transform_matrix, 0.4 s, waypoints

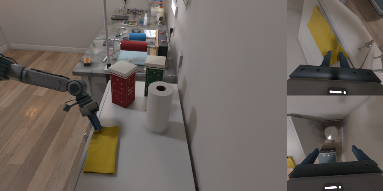R 724 -239 225, 0 0 -100, 0 -100 0, 110. L 462 374 28, 48 -44 -76, -56 51 -65, 28. Camera 671 -225 687, -1 80 -60, 100 5 5
right matrix: 1.000 0.000 -0.002 0.724 0.000 -1.000 -0.002 -0.239 -0.002 0.002 -1.000 0.225; gripper: 0.110
left matrix: -0.676 -0.559 0.480 0.462 -0.737 0.512 -0.441 0.374 0.001 -0.652 -0.758 0.028; gripper: 0.028

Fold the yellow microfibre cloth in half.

right matrix: 1.000 0.000 -0.001 0.724 0.000 -1.000 -0.001 -0.239 -0.001 0.001 -1.000 0.225
left matrix: -0.676 -0.560 0.479 0.450 -0.737 0.513 -0.440 0.385 0.000 -0.650 -0.760 0.046
